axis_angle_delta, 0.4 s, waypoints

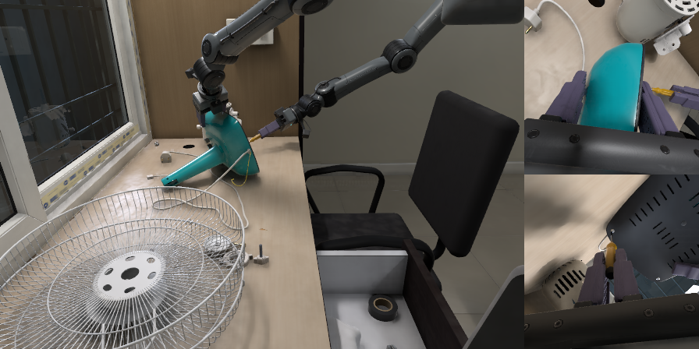R 621 137 69, 54 76 -37, -55 65 52, 12. L 693 327 166, 43 -49 -76, -48 -84 26, 60. Base. Camera -49 1216 461, 49 -78 -40, -85 -52 -3

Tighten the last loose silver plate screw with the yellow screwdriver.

right position: -0.1 -0.3 0.0; rotation: -0.53 -0.75 0.39 51.7; gripper: 0.0
left position: -0.7 -0.6 -1.0; rotation: -0.67 0.64 -0.38 2.5; gripper: 2.4
